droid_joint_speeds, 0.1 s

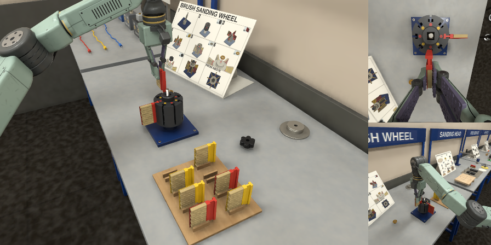R joints -62 109 75 68 77 110 78, 751 247 1028, 0 0 -100, -100 -1 0, 8. Torso joints 597. Base. Camera 500 -479 1396, 33 73 -60, 90 -43 -2

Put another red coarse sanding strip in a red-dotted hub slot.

[-0.09, -0.06, -0.06, 0.07, -0.05, -0.05, -0.01, 1.00, 0.000, 0.000, 0.000, 0.00]
